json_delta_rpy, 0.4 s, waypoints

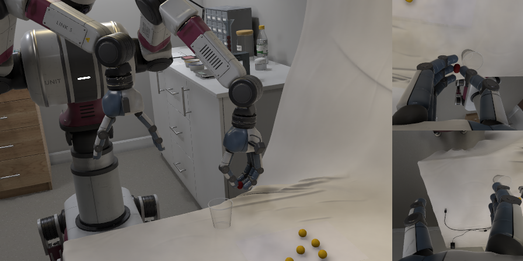R 527 59 247, 0 0 -100, 0 100 0, 126, tips 0 -75 145, 23 74 147, 0 74 147, -23 74 147. L 575 319 120, 1 -13 -99, 0 -99 13, 10, tips 0 13 144, 23 -8 145, 0 -15 147, -23 -9 145. Camera 1569 -79 622, -91 27 -32, 31 95 -8

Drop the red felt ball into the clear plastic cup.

{"right": {"position": {"x": 0.2, "y": 0.0, "z": 0.0}}, "left": {"position": {"x": -8.9, "y": -49.2, "z": -22.0}, "rotation": {"roll": -1.0, "pitch": 0.5, "yaw": 0.0}, "grip": 0.00, "thumb": {"thumb_x": 0.0, "thumb_y": -5.2, "thumb_z": -1.9}, "index": {"index_x": 0.0, "index_y": -0.7, "index_z": 0.1}, "middle": {"middle_x": 0.0, "middle_y": 9.0, "middle_z": -3.0}, "ring": {"ring_x": 0.0, "ring_y": 0.1, "ring_z": 0.0}}}
